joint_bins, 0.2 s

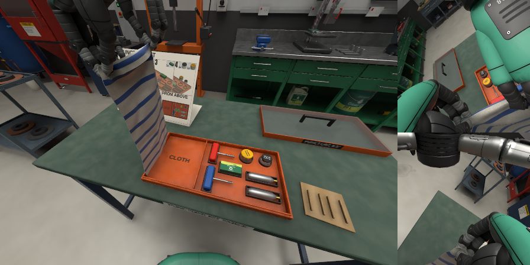R joints 133 14 -83 89 116 -67 11, 394 150 1188, 0 1 -100, 33 94 1, 0, tips 18 49 121, 22 61 126, 4 55 124, -12 53 122, -27 54 109. L joints 124 32 -81 60 133 -99 -55, 523 117 1203, 0 -1 -100, 15 99 -1, 0, tips 17 -48 120, 21 -60 125, 5 -56 124, -13 -54 122, -28 -56 109. Torso joints 211. Base. Head 0 34. Camera 160 0 1263, 72 0 -69, 0 -100 0

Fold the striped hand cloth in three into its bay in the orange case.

127 130 128 130 128 128 128 0 128 128 128 128 128 128 128 128 128 128 128 128 128 128 128 128 127 128 127 128 129 128 0 128 128 128 128 128 128 128 128 128 128 128 128 128 128 128 128 128 128 128 128 128
